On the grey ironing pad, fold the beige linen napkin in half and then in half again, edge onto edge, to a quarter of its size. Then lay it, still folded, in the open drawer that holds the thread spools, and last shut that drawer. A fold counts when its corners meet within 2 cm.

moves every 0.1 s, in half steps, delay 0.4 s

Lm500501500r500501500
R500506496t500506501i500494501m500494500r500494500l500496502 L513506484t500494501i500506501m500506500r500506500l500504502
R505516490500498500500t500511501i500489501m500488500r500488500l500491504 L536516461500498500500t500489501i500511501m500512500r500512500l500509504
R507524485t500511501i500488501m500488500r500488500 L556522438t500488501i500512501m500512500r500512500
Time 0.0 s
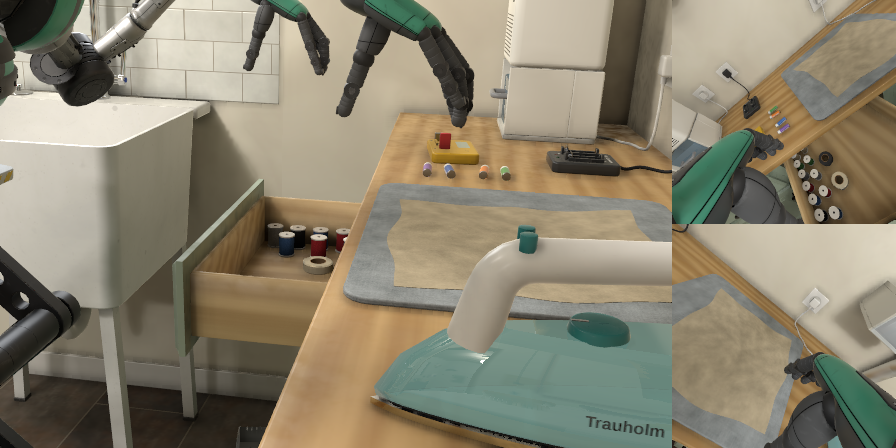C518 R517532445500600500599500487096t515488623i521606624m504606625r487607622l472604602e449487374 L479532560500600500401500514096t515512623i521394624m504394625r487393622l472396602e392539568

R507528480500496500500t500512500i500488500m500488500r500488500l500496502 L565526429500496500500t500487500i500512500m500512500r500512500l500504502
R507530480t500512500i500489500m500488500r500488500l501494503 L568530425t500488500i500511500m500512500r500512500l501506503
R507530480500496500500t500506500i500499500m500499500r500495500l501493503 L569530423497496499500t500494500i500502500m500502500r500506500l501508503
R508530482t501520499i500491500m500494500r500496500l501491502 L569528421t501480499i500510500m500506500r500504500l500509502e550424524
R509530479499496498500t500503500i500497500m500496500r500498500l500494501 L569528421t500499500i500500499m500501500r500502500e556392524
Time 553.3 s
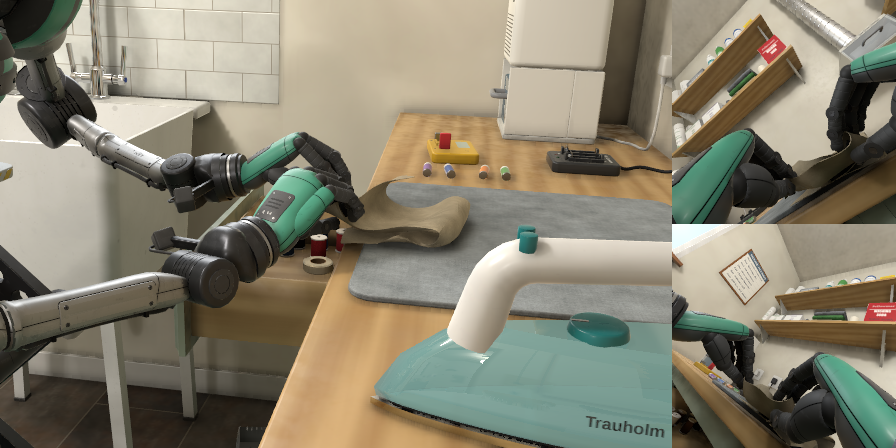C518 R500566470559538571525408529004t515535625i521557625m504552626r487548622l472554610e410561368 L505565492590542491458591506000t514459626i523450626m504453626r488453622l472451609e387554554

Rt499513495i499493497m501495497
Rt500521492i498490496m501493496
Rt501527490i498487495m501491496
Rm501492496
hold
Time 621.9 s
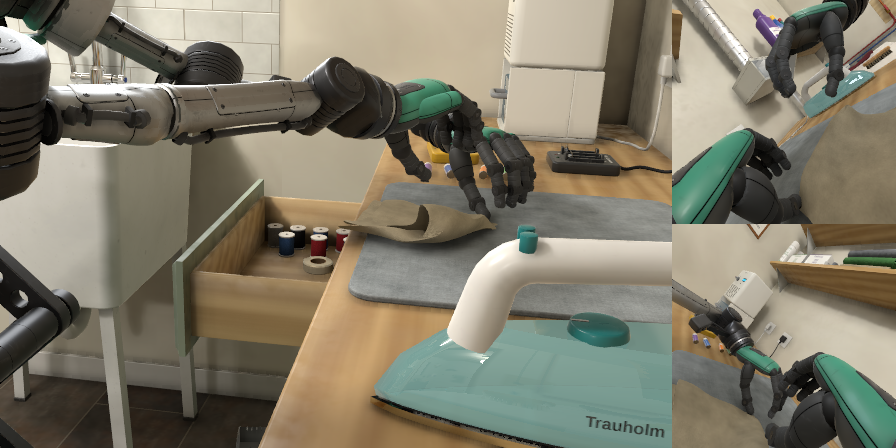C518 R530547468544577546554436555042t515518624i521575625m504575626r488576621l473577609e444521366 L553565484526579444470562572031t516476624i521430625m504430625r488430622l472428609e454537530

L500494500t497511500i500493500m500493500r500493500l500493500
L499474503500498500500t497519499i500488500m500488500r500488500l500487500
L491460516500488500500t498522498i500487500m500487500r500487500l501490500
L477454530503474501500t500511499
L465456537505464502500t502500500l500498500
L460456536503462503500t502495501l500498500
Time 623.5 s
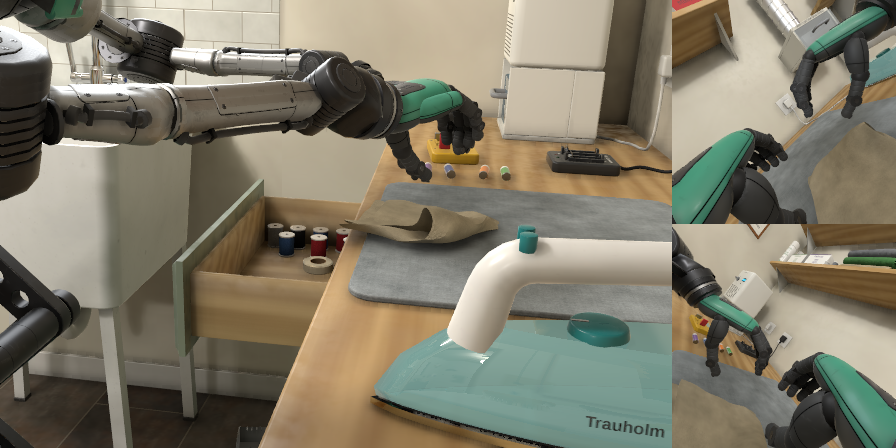C518 R530547468544577546554436555042t515518624i521575625m504575626r488576621l473577609e444521366 L536554498548582470433557547062t515492624i521415625m504415625r488414622l473412609e423531565

L491530505
L499516503
hold
hold
hold
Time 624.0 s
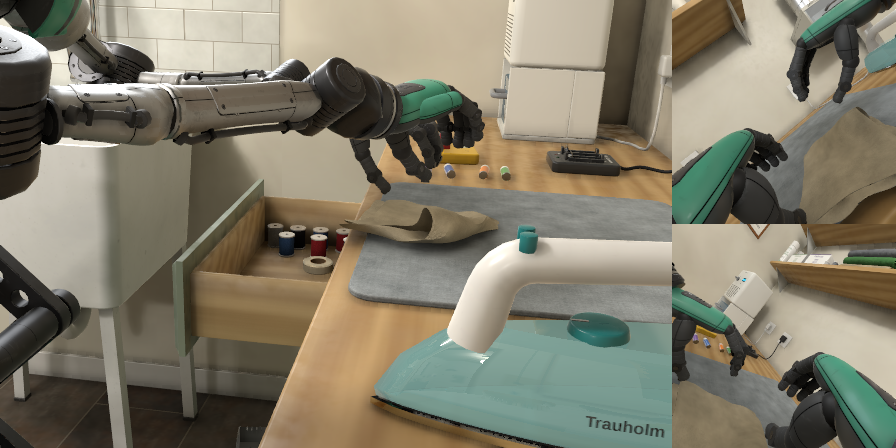C518 R530547468544577546554436555042t515518624i521575625m504575626r488576621l473577609e444521366 L526561501552583479425556534062t515492624i521415625m504415625r488414622l473412609e411541564

L499506503
L499510503
L499508503
hold
hold
hold
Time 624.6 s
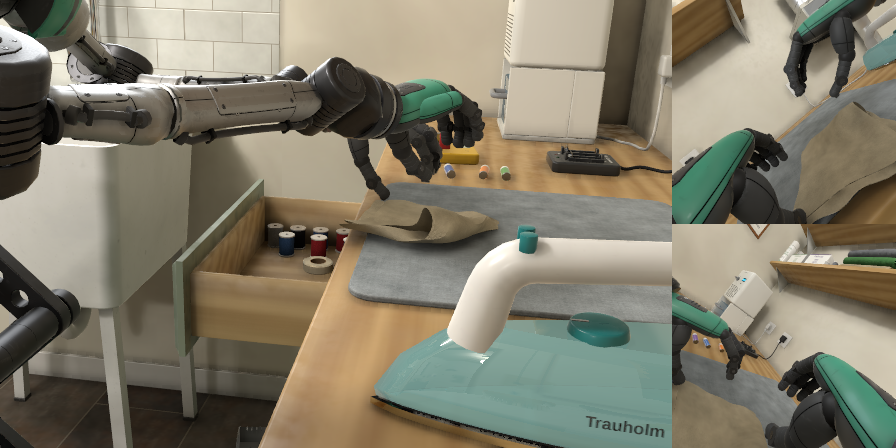C518 R530547468544577546554436555042t515518624i521575625m504575626r488576621l473577609e444521366 L526563502552583479424556534062t515492624i521415625m504415625r488414622l473412609e410542563

hold
L500500500
L500502500
hold
L500502500
hold
L500502500
Lt500501500
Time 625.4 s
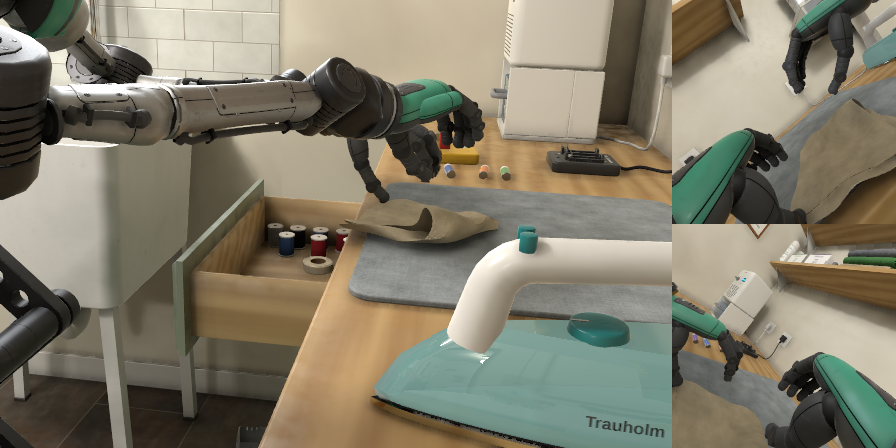C518 R530547468544577546554436555042t515518624i521575626m504575626r488576621l473577609e444521366 L526564502552583479424556534062t515492624i521415625m504415625r488414622l473412609e410542563

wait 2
L504502499t500502500
L509502496
L512502498
L514502497
L515502499
L515502499
L513502500
L512502498
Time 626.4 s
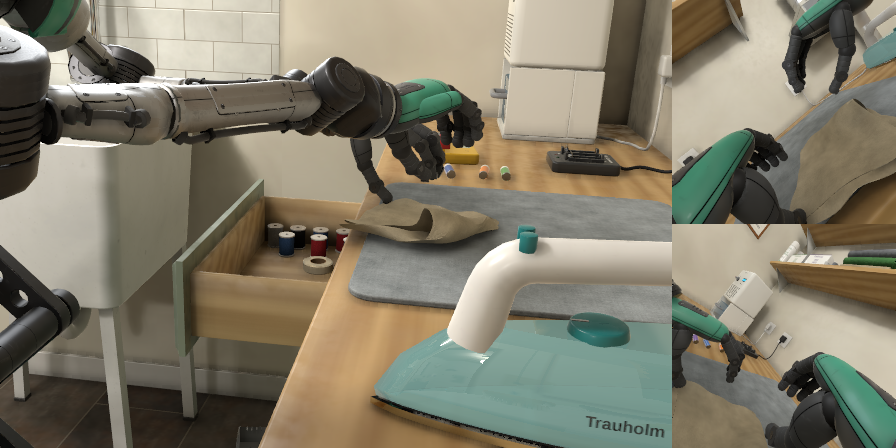C518 R530547468544577546554436555042t515518624i521575626m504575626r488576621l473577609e444521366 L528564502552583479424556534062t515492624i521415625m504415625r488414622l473412609e411542563

L508502499
hold
hold
hold
L506502500
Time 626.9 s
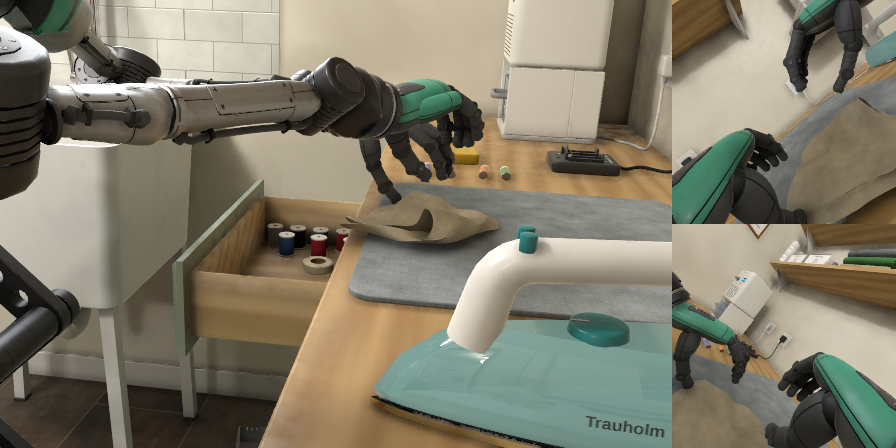C518 R530547468544577546554436555042t515518624i521575625m504575626r488576621l473577609e444521366 L531564501552583479424556534062t515492624i521415625m504415625r488414622l473412609e414543562

L509502501
L511502502
L510502503t499501501
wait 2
L503504501t498502500
hold
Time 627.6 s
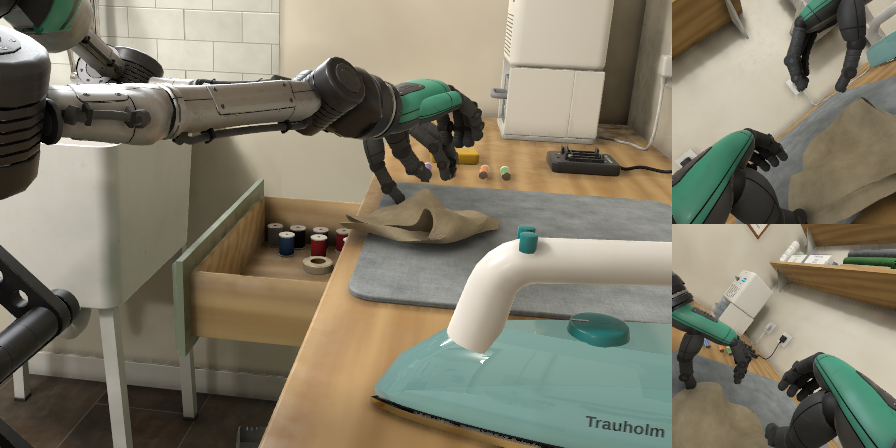C518 R530547468544577546554436555042t515518624i521575625m504575626r488576621l473577609e444521366 L532564501552583479424556534062t516492624i521415625m504415625r488414622l473412609e415543561

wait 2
Lt498502499
L502504499e505488509
L501504497e511466519
Le516452526
Le517450523
L499504498e518454519
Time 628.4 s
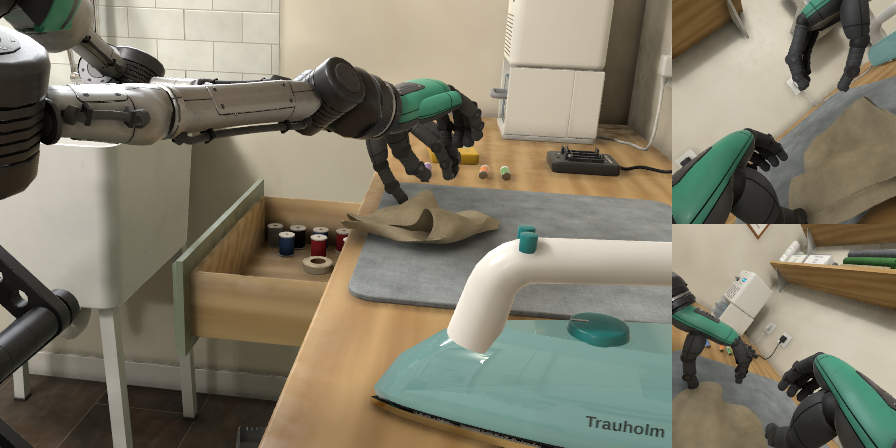C518 R530547468544577546554436555042t515518624i521575625m504575626r488576621l473577609e444521366 L533564501552583479424556533062t515492625i521415625m504415625r488414622l473412609e416543561

L501504497500502500500e516456515
Le515460511
L499504498t501502500e514464510
Le514468508
Le513470506
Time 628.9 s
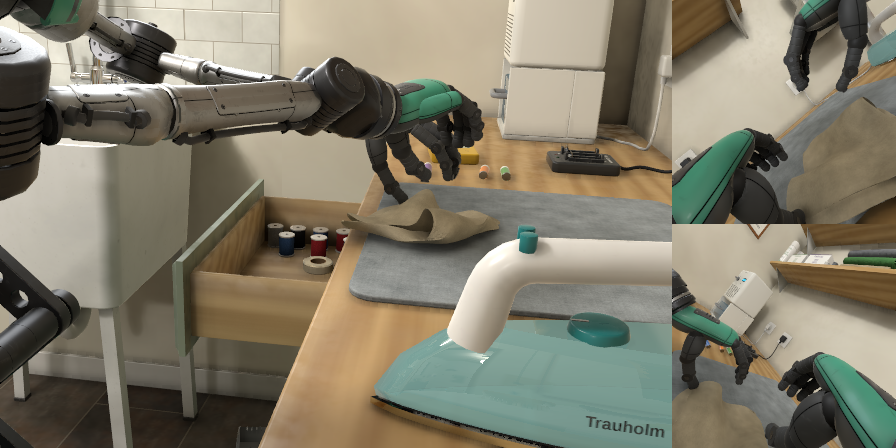C518 R530547468544577546554436555042t515518624i521575625m504575626r488576621l473577609e444521366 L533564501552583479424556533062t514492624i521415625m504415625r488414622l473412609e419532567

L501502497t502499500i500503500m500502500r500502500l500502500e512472504
L497490499500502500500t502495500i500506500m500508500r500507500l500508500
L494476502497506499500m500505500r500506500l500510500
L488460509496516495500t501495500i500505500m500505500r500505500l500504500
L484456515495526491500t500496500i500505500m500504500r500504500l500502500
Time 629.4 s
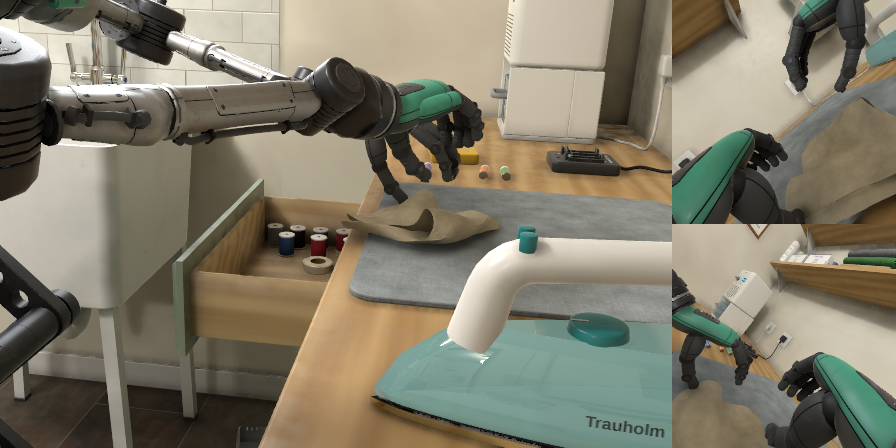C518 R530547468544577546554436555042t515518624i521575625m504575626r488576621l473577609e444521366 L533564502552583479424556533061t513491624i521415625m504415625r488414622l473412609e423522569

L485468518494532489500t500496500
L493488520493536492500t500498500i500501500m501500500
L496498518491536493500t501491500i500504500m500502500
L497500520492534495500t500501500i500499500m500500501
L494506519492534495500t500494500i500504500m500503500
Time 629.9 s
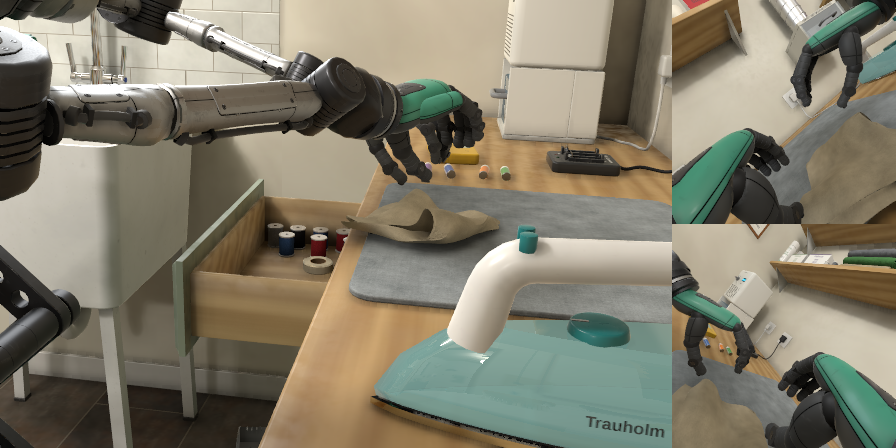C518 R530547468544577546554436555042t515518624i521575625m504575626r488576621l473577609e444521366 L530556503552580470432560542046t515484624i521424625m504423625r488423622l473421609e421514572

L496502518493536494500t500502500i500499500m500501500
L496502518493536494500
L498502518492536495500m500499500
L497502516492534495500
L497504516492534495500
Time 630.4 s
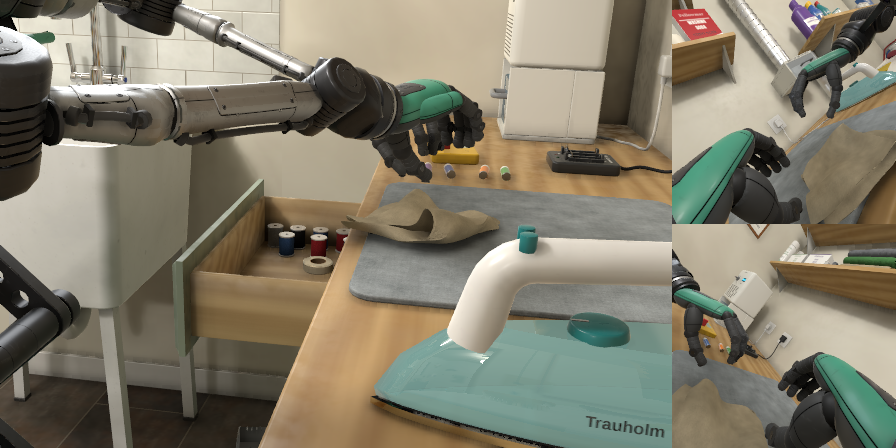C518 R530547468544577546554436555042t515518624i521575626m504575626r488576621l473577609e444521366 L529556508545574450451567556038t515479624i521427625m504425625r488424622l473422609e423510572

L505510513492536495500
L514520510492536496500
L518526504493532498500
L518526502493528498500
L511516500496518500500
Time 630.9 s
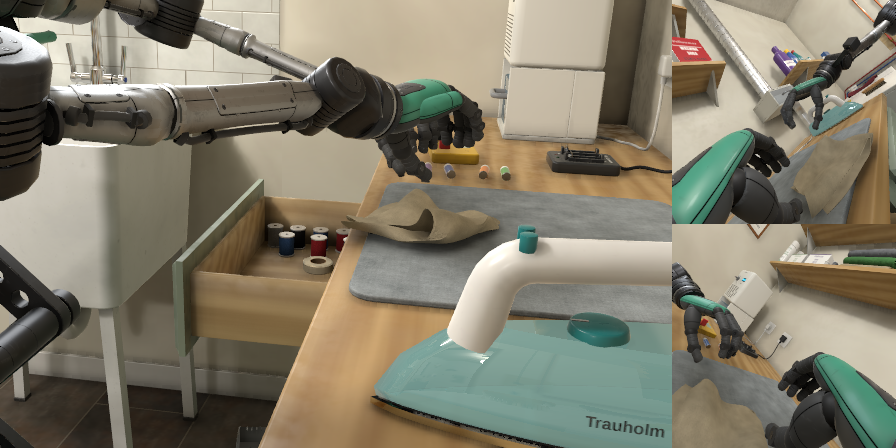C518 R530547468544577546554436555042t515518624i521575625m504575626r488576621l473577609e444521366 L528556511532569435472572563041t515481624i521425625m504425625r488424622l473422609e431515567

L503506497500508500500
hold
hold
L512500487504500500500
L524504472509500501500
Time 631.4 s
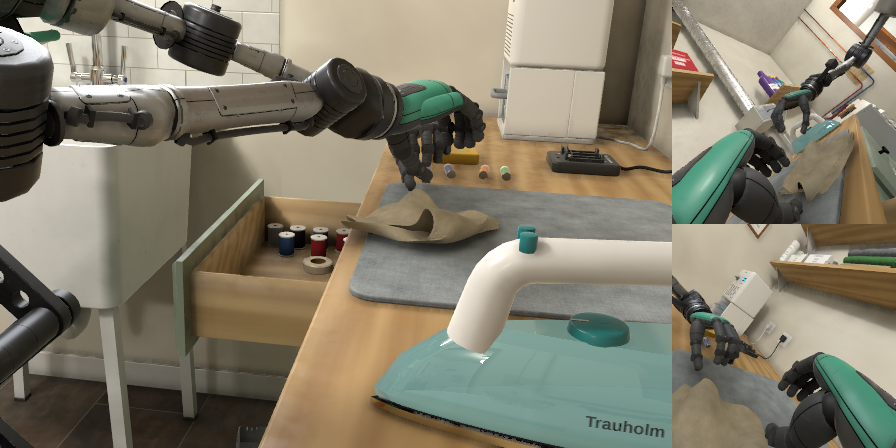C518 R530548468543577546554437555042t515518624i521575625m504575626r488576621l473577609e444521366 L531561512515564425490577563041t515481624i521425625m504425625r488424622l473422609e448523550

L523506459511502502500
L515506456509504501500
L509502460506504500500
L504504471504504500500
L501502485
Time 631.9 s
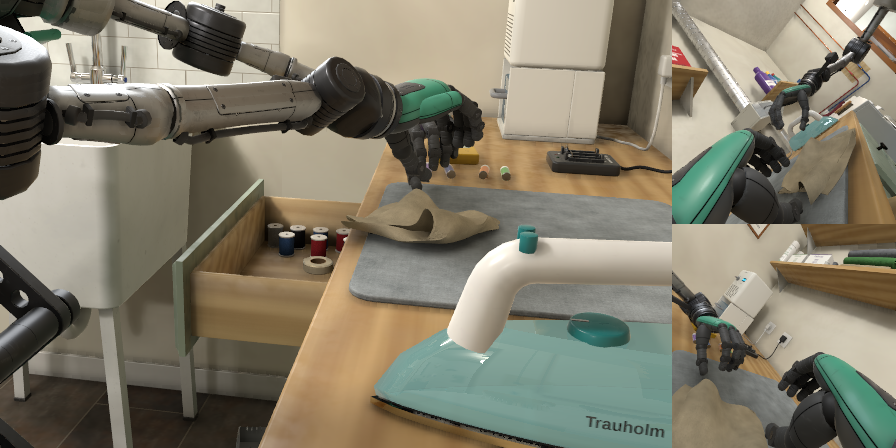C518 R530547468544577546554436555042t515518624i521575625m504575626r488576621l473577609e444521366 L534562509514567427490574567041t515481624i521425625m504425625r488424622l473422609e451523547

hold
hold
L497498493
L494500485
L490500480
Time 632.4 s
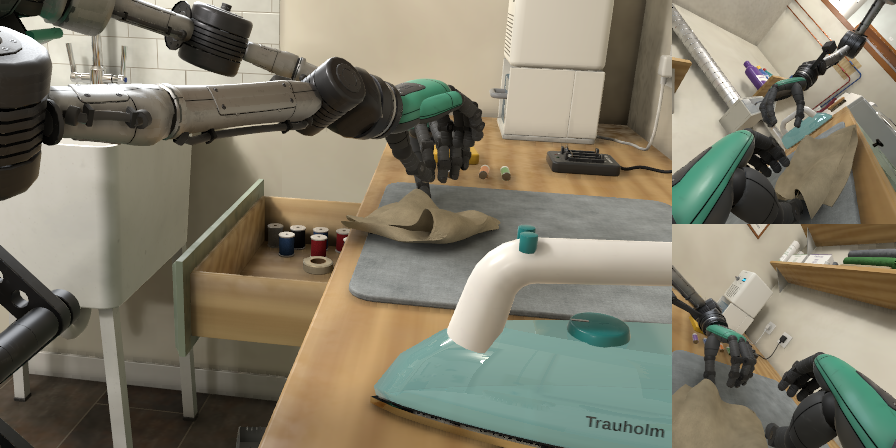C518 R530547468544577546554436555042t515518624i521575626m504575626r488576621l473577609e444521366 L535563501511571430492571570041t515481624i521425625m504425625r488424622l473422609e454523543

L490500480
L490498480
L492498479
L493498481
L494498483
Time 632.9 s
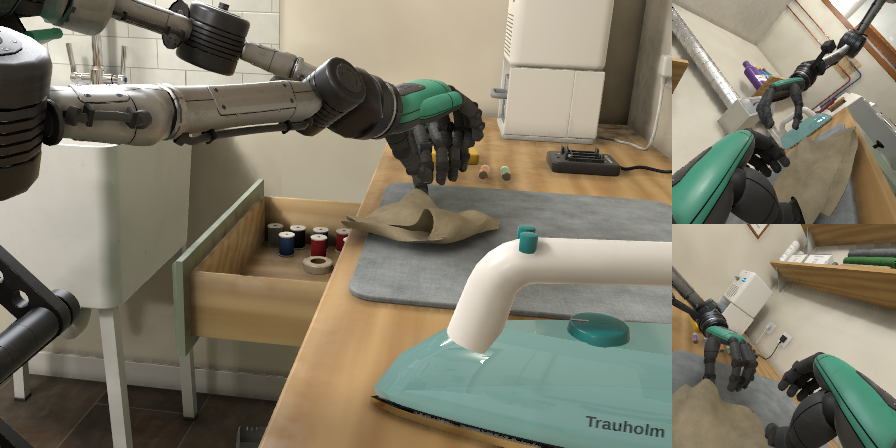C518 R530547468544577546554436555042t515518624i521575625m504575626r488576621l473577609e444521366 L534563498511571430492571570041t515481624i521425625m504425625r488424622l473422609e453522545

L496498489
hold
hold
hold
hold
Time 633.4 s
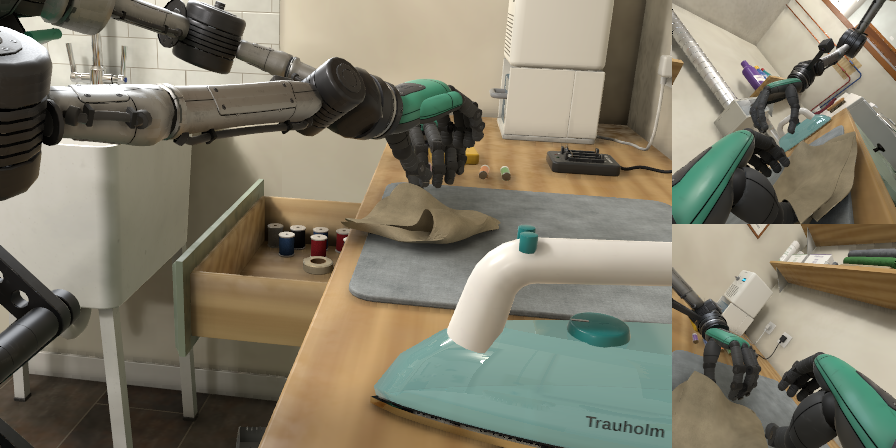C518 R530547468544577546554436555042t515518624i521575625m504575626r488576621l473577609e444521366 L533563493511571430492571570041t515481624i521425625m504425625r488424622l473422609e451522548

hold
L498500501t500497500i500502500m500504500r500504500l500502500
L499500503t500496500i500504500m500505500r500506500l500504500
L500502504t500496500m500505500r500506500
L500500504t500497500i500504500m500505500r500506500l500504500
L500500504t500497500i500504500m500505500r500506500l500504500
L500500504t500497500i500504500m500505500r500506500l500504500
L500502504t500497500i500504500m500505500r500506500l500504500
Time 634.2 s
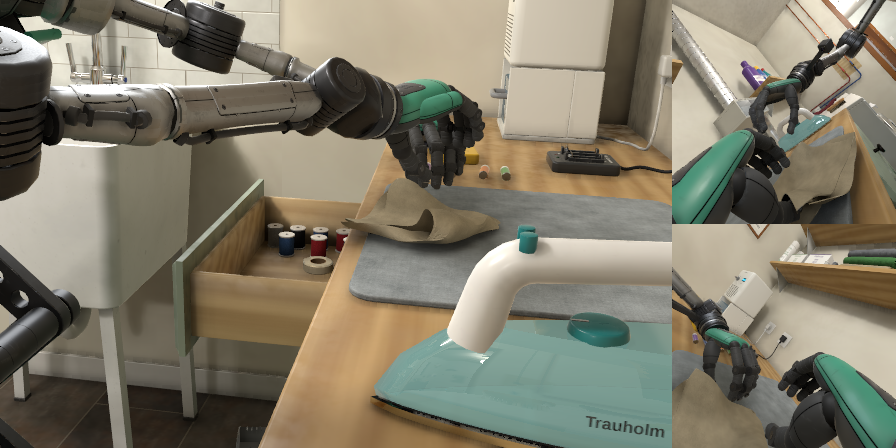C518 R530547468544577546554436555042t515518624i521575625m504575626r488576621l473577609e444521366 L532563493511571430492571570036t515479624i521427625m504428625r488427622l473424609e450522548

L498502505t500496500i500504500m500505500r500506500l500505500
Li500504500m500505500r500506499l500505500
L500502504t500496500i500504500m500505500r500506499l500505500
L500504504t500496500i500504500m500505500r500506500l500505500
L500504504t499496500i500504500m500506500l500505500
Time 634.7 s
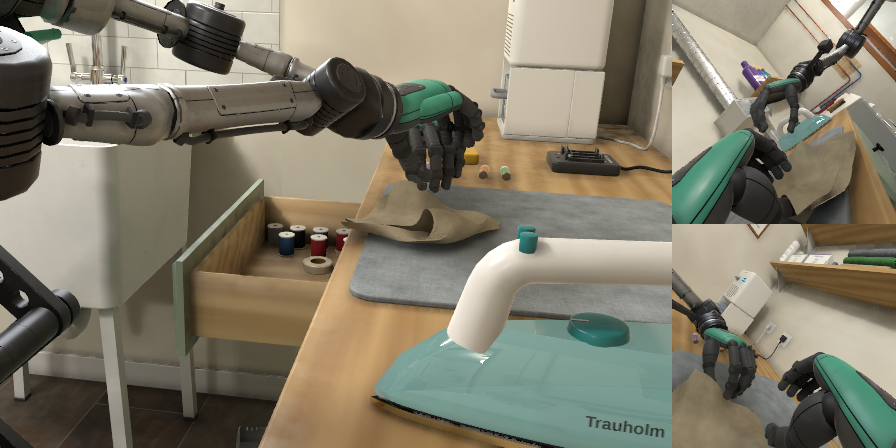C518 R530547468544577546554436555042t515518624i521575625m504575626r488576621l473577609e444521366 L532564494511571430492571570025t515474624i521433625m504436625r488437622l473430609e451522548

L499504503t499496500i500504500m500506500r500505500l500505500
L499504503t500496500i500504500m500506499r500505500l500506500
L498504505t500495500i500504500m500506499r500505500l500506500
Lt500495500i500505500m500505500r500504500l500506500
L499502503t500495500i500505500m500504500l500506500
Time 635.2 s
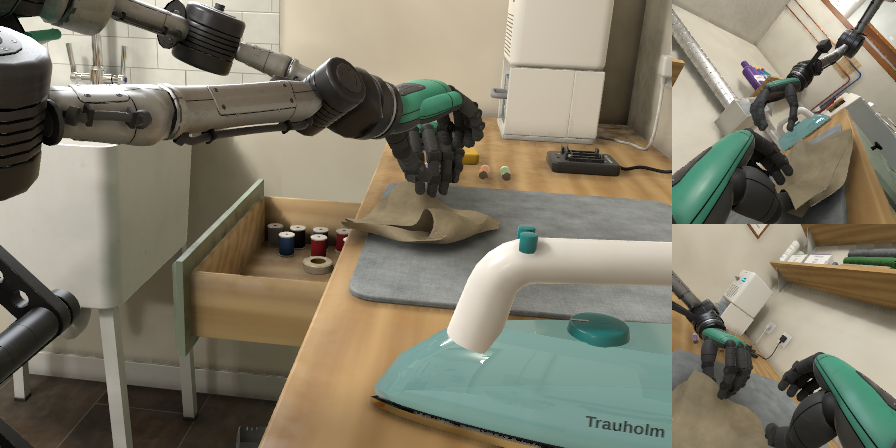C518 R530547468544577546554436555042t515518624i521575625m504575626r488576621l473577609e444521366 L532564496511571430492571570012t515469624i521440625m504444626r488446622l473438609e450523548

Lt500495500i500505500l500506500
Lt500493499i500506499
Lt500494499i500507498
Lt501491497i500505498m500504498
Lt501483494i499508497m501506497
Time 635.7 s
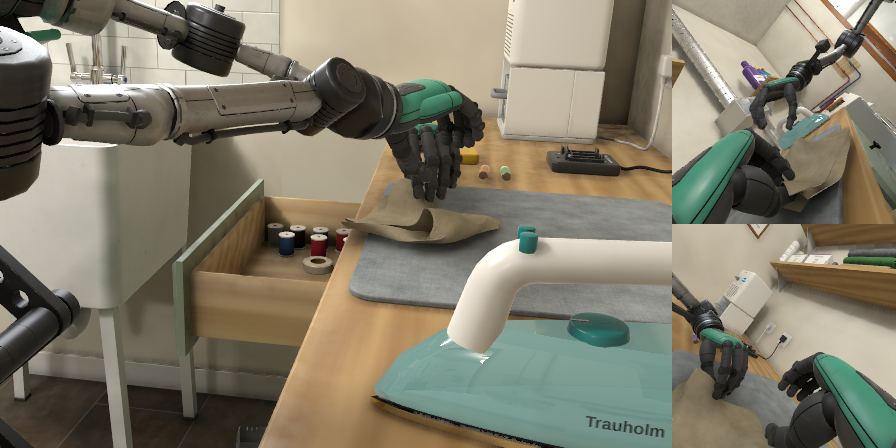C518 R530547468544577546554436555042t515518624i521575625m504575626r488576621l473577609e444521366 L532565497511571430492571570000t515464625i521446626m504451626r488453622l472447610e450523547

Lt502476491i499511496m501508496
Lt502475490i499512495
hold
hold
hold
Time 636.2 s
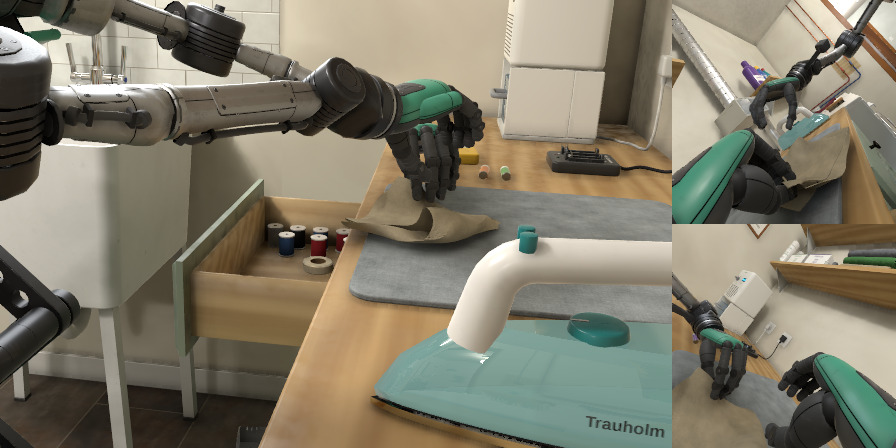C518 R530547468544577546554436555042t515518624i521575625m504575626r488576621l473577609e444521366 L532565496511571430492571570000t515463625i521449626m503451626r488453622l473452610e451523547

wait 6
L500498500
L505490496502502499500
L509480490502506499500
L513474482500508500500
L515470477500506500500
L515472473500506500500t502477491
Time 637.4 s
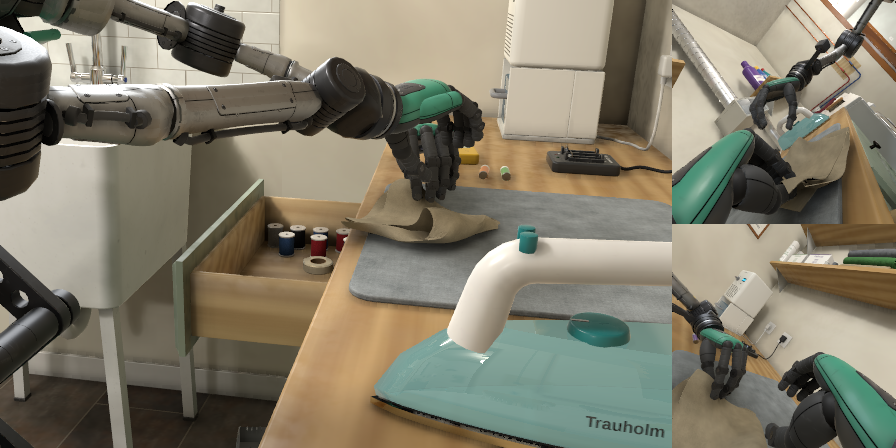C518 R530547468544577546554436555042t515518624i521575625m504575626r488576621l473577609e444521366 L532565496511571430492571570000t515462625i521449626m503451626r488453622l473452610e450523547

L515474473
L517480470500504500500
L517484470
L513488472
L511492477
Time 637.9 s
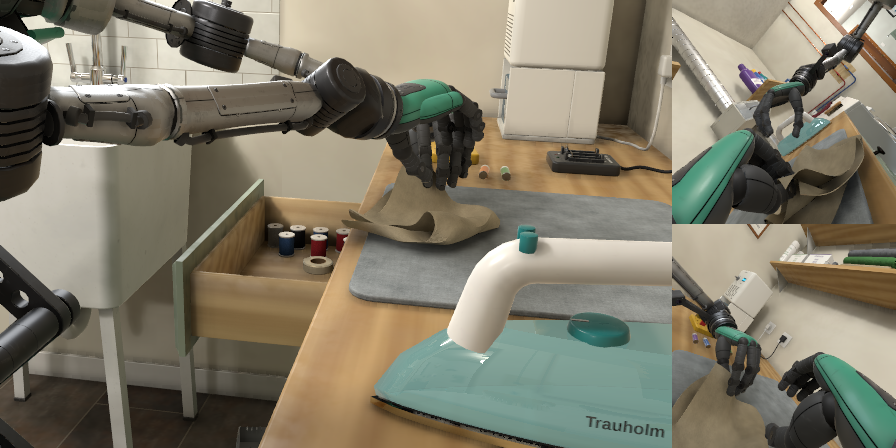C518 R530547468544577546554436555042t515518624i521575625m504575626r488576621l473577609e444521366 L535559492508571430496570571000t515461625i521448626m503452626r488453622l473452610e455521542

L506494487
hold
hold
L500500500
hold
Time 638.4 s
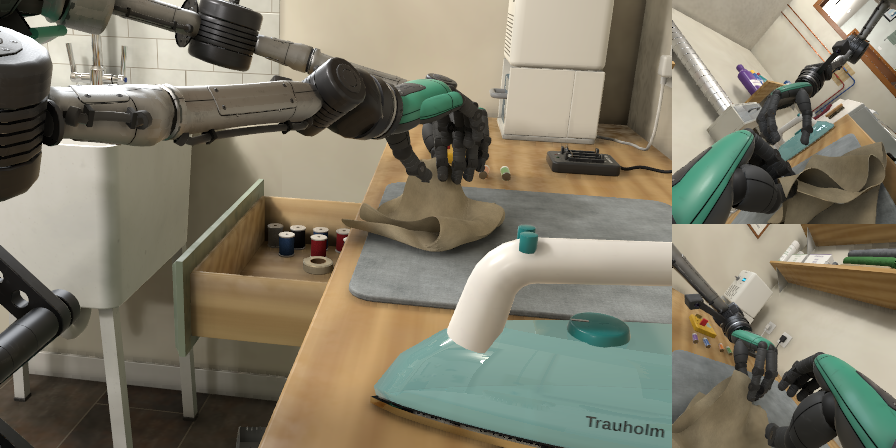C518 R530547468544577546554436555042t515518624i521575625m504575626r488576621l473577609e444521366 L539556485506571430497570571000t515461625i521448626m503452626r488453622l473452610e459520536

hold
R484504497500496500500t500501500i500499500m500499500r500499500l500499500
R467510497500494500500
R450518497500490500500
R445526501500488500500
R456536508
